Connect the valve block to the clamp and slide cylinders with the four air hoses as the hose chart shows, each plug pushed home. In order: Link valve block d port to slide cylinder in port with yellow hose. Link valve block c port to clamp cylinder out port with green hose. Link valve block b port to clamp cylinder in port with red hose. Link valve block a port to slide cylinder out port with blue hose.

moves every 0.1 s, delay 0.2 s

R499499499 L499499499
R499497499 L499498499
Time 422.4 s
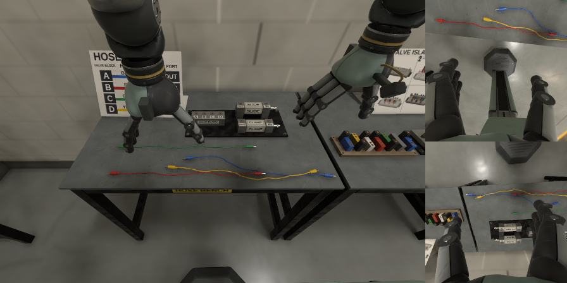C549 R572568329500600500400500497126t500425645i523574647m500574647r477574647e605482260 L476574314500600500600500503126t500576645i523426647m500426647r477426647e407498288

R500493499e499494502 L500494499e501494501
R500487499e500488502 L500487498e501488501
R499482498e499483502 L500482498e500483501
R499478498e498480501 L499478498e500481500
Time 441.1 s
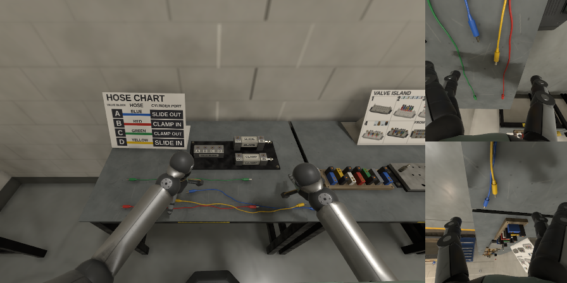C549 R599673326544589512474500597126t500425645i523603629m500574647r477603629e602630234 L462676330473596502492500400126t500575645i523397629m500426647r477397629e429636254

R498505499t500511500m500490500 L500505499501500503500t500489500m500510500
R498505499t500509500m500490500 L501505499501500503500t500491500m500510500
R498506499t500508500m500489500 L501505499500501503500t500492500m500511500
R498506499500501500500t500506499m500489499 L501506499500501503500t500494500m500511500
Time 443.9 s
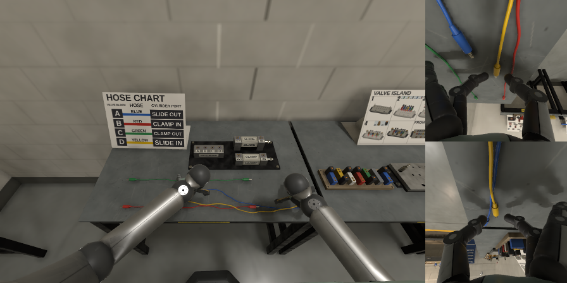C549 R597689326544589511476500597030t500474645i523599632m500522646r477599632e603630235 L464689330454589504491500400027t500524645i523398629m500479647r477399631e428633262

R500505499t500500501m500502501 L498505499t500502501i500499499m500494502
R500504499t500497501 L498504499r500496496
R500503499 L499503499i500497497
R499502499i500502498r500502498 L500502499
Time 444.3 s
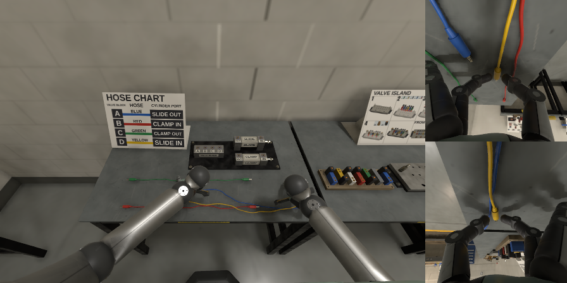C549 R597691326544589511476500597022t500478644i523602630m500518645r477602630e603630235 L463692330454589504491500400015t500519644i523399631m500486644r477401633e428633262

R499501500m500501500 L500502499
R499499500 L499499499
hold
Rm500501500
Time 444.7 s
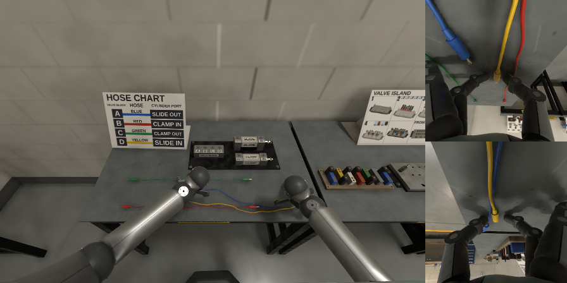C549 R597692326544589511476500597027t500476645i523601631m500521647r477601631e603630236 L463693331454589504491500400023t500521644i523399631m500480646r477401632e428633262

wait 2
Rt500499501
Rt500502500i500502498m500497500r500502498 Lt500498500i500498498m500502500r500496497
Rt500504500m500495500 L500500500t500494498i500499499m500509497r500497497
R499500499t500505500m500495500 Lt500499500i500498498m500500501r500497497
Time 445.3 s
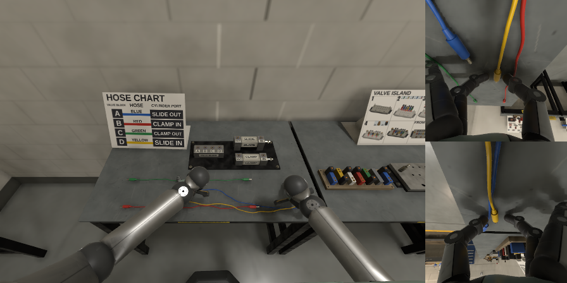C549 R597692326544589511476500597028t500476645i523601631m500523647r477601631e603630235 L463692330454589504491500400023t500521645i523399631m500480646r477401632e428633262

Rt500505500i500502498m500495500r500502498 L500500499t500497501m500502501
Rt500505500m500495500 L499500499t500497501m500501502
R500500500t500505500 L499500499t500490497i500499499m500516494r500502502
Rt500507498i500501499m500489496r500501499 Lt500478490i500501501m500534482r500506505
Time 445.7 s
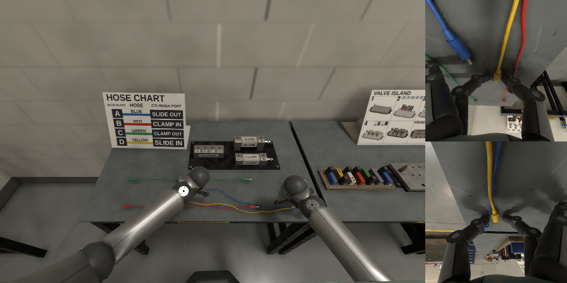C549 R597692326544589510476500597020t500480645i523601631m500518647r477601631e603630236 L463693331454589504491500400018t500518644i523400632m500483646r477398630e428633262

Rt500517493i500499501m500475488r500499501 Lt500473486i500505504m500538476
Rt500522489i500495504m500469482r500495504 Lt500480490i500509507m500526485r500506505
Rt500523488i500493505m500469481r500493505 Lt500486494m500519491r500506505
Rt500517493i500492506m500478488r500492506 Lt500490496m500513494r500507505
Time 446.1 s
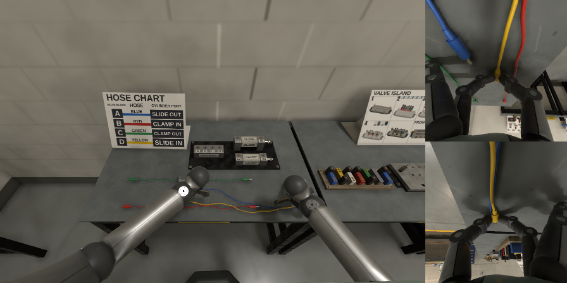C549 R597692326544589510476501597006t500485644i523599632m500509644r477599632e603630236 L463693331454589504491500400003t500513643i523402634m500492644r477402633e428633262

Rt500512495i500493505m500484492r500493505 Lt500494498i500499499m500507497
Rt500508497i500494504m500490496r500494504 Lt500498500i500496497m500502500r500501500
Rt500504499i500499501m500496499r500499501 Li500494496
Rt500503499i500502498m500497499r500503498 Lt500497499i500493495m500503499r500496497
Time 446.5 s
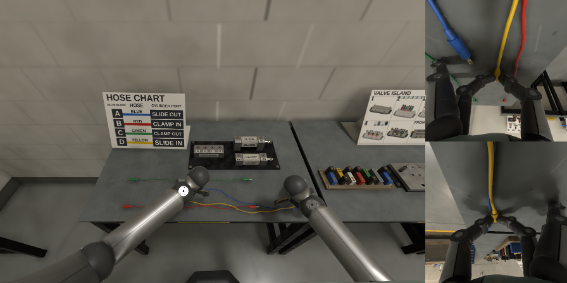C549 R597692327544589511476500597003t500487643i523592637m500507644r477592637e603630236 L463692331454589504491500400003t500513644i523409639m500492644r477408638e428633262

Ri500504497r500505496
Ri500506495r500507495 Li500497497r500496498
Ri500508494
Rr500507494
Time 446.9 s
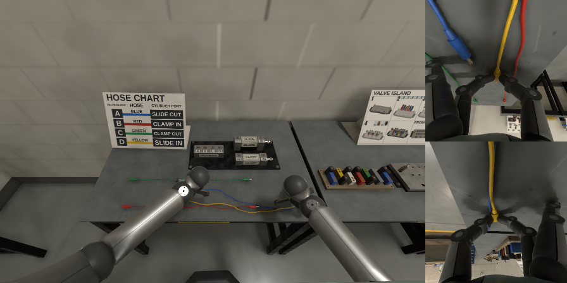C549 R597692327544589511476500597005t500486644i523591638m500509645r477592638e603630236 L463692331454589504491500400005t500514644i523404635m500491645r477408637e428633262

Li500496497m500504499r500498498
hold
hold
R499498499 L499499499r500501500
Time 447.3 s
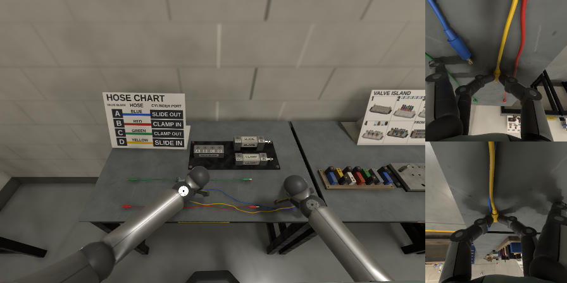C549 R597692327544589511476500597005t500486644i523597634m500509645r477595636e603630236 L463692331454589504491500400005t500514644i523406636m500491645r477404635e428633263

R499496500 L499497499
R500494500 L499495499
R500492499r500505496 L499493499t500497499m500505498
R500491498t500502500m500497500 L499491499t500497499i500501500m500503499r500500501
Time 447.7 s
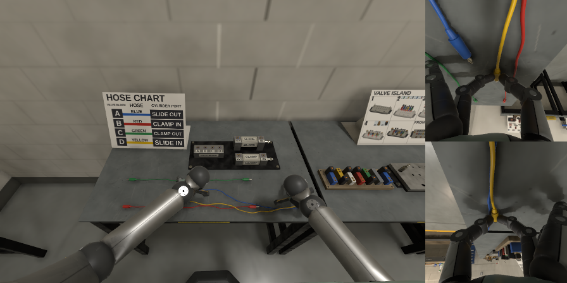C549 R597692327544589511476500597003t500487644i523598633m500508644r477594637e602630236 L463692331454589504491500400004t500513644i523401633m500491645r477404634e428633262

R499491499t500503499m500497499 L500490499t500497499i500501501m500503499r500502502
R499499499t500497502i500504496m500505503r500508493 L499500499t500503502i500496496m500495503r500493495
Rt500500502m500502503r500507494 Lt500500502m500499503
Rt500501502m500500503 Lt500499502
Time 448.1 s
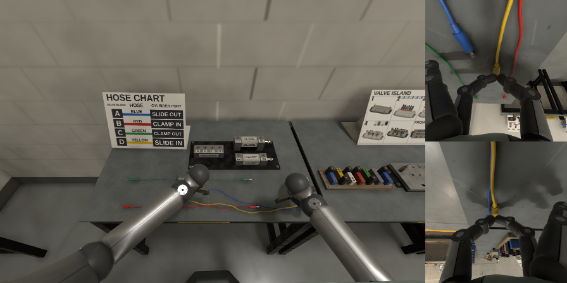C549 R597688326544589511476500597000t500489643i523598633m500505644r477596635e602630235 L463688331454589504491500400000t500511643i523402633m500495644r477404635e428633262

Rt500503501m500497501 Lt500497501m500503501
Rt500505500m500496500 Lt500495500m500503500
Rt500501500i500502498m500502500 Li500498498m500501499
R499495499t500497500m500505500 L499496499t500498499m500500499
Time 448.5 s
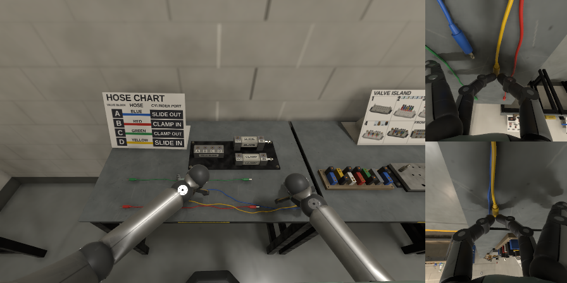C549 R597689326544589511476500597000t500489645i523599633m500506647r477602630e602630235 L463690331454589504491500400000t500511645i523401633m500493647r477399631e428633262

R499490499t500501500m500500499 L499491499
R499488499t500498500i500505495m500502500 L499487499t500503500i500495495m500497500
R499487499t500496500m500505500 L499487499t500507500m500494500
R500490499t500494500m500506500 L498491500t500507500m500493500
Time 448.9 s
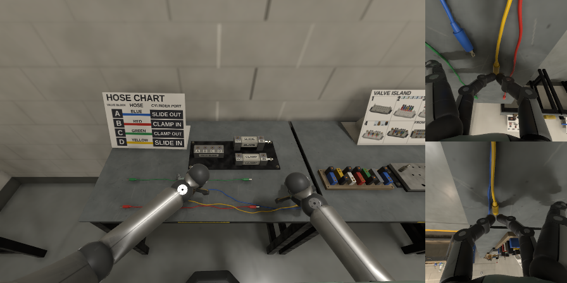C549 R597687326544589511476500597002t500489645i523597634m500509647r477602629e602630235 L463688330454589504491500400000t500508645i523403634m500493647r477399631e427633262

Rm500505500 Lt500506500
hold
hold
hold
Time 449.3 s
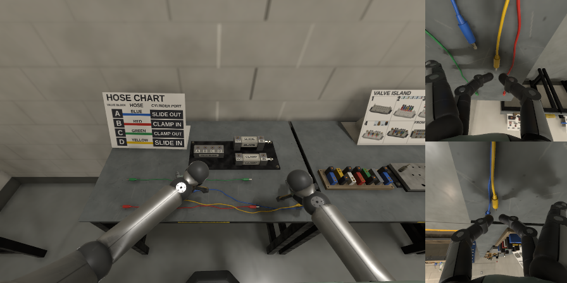C549 R598684326544589511476500597010t500485645i523598633m500513647r477602629e602630235 L463684331454589504491500400010t500514645i523402633m500487647r477399631e427633263

Lt500505502m500495502
R499499499 Lt500521506m500479505
Lt500539505m500458504
Lt500553499m500449499
Lm500459495
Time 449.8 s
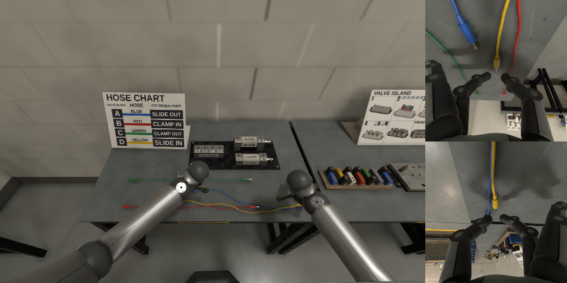C549 R597684326544589511476500597012t500484645i523598633m500514647r477602629e602630235 L463684331454589504491500400023t500521647i523402633m500480649r477399631e427632263

hold
Lt500514495
hold
hold
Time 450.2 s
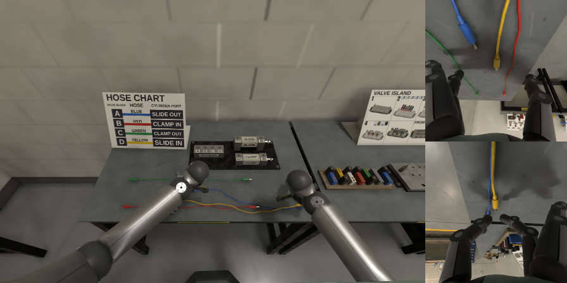C549 R597684326544589511476500597012t500484645i523598633m500514647r477602629e602630235 L463684331454589504491500400122t500569648i523402633m500429648r477399631e427632263

Rt500495502m500505502
Rt500479506m500522505
Rt500458505m500542504
Rt500450499m500551498
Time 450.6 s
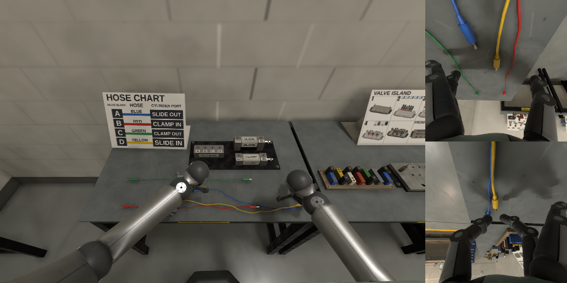C549 R597684326544589511476500597014t500483645i523598633m500515647r477602629e602630235 L463684331454589504491500400126t500575645i523402633m500426647r477399631e427632263

Rt500459496m500541495
Rt500474494
Rt500484495
hold
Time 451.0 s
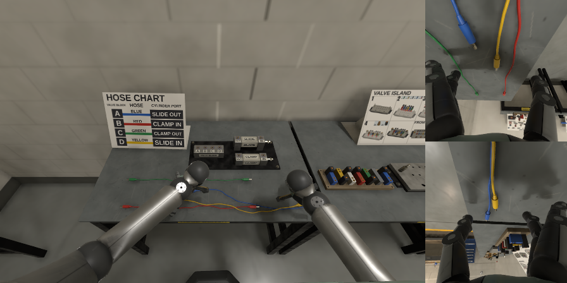C549 R597684326544589511476500597107t500439650i523598633m500564650r477602629e602630235 L463684331454589504491500400126t500576645i523402633m500426647r477399631e427632263

Rt500496498m500500499 Lt500499500
Rt500503499m500496499 Lt500495500m500504500
Rt500507500m500493500 Lt500492500m500507500
Rt500509500m500491500 Lt500490500m500510500
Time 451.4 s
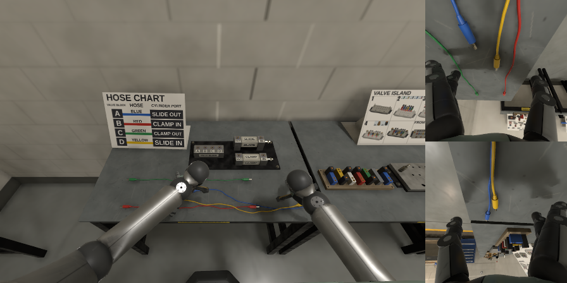C549 R597684326544589511476500597126t500425645i523598633m500573647r477602629e602630235 L463684331454589504491500400126t500575645i523402633m500426647r477399631e427632263

Rt500510500m500490500 Lt500489500m500510500
Rt500509500m500489500 Lt500491500m500511500
Rt500508499m500489499 Lt500493500m500510500
Rt500506499m500489499 Lt500494500m500510500
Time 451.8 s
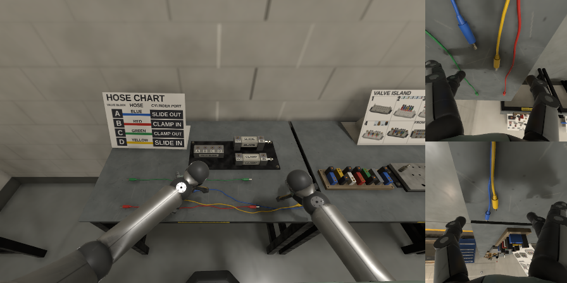C549 R597684326544589511476500597114t500433646i523598633m500565647r477602629e602630235 L463684331454589504491500400114t500567645i523402633m500435647r477399631e427632263

Rt500506499m500489500 Lt500494500m500510500
Rt500506500m500489498 Lt500493500m500511499
Rt500508500m500488493 Lt500493500m500511495
Rt500509500m500488488 Lt500492499m500511490
